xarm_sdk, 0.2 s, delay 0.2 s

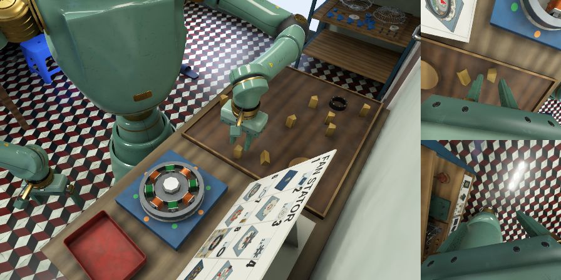R 250 -350 686, 0 0 -100, -49 -87 0, 108. L 457 172 892, 0 1 -100, -88 -48 0, 34. Base. Camera 863 -155 1491, -57 33 -75, 48 88 1
right.set_servo_cartesian([250.1, -350.3, 686.2, 179.8, -0.1, -29.5])
right.set_gripper_position(832)
left.set_servo_cartesian([457.0, 172.3, 892.1, -179.9, 0.3, -61.1])
left.set_gripper_position(263)
base.move(0.0, 0.0, 0.0)

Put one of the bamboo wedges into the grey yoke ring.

left.set_servo_cartesian([456.7, 170.1, 888.8, -179.9, 0.3, -61.2])
base.move(0.1, -0.1, 0.0)
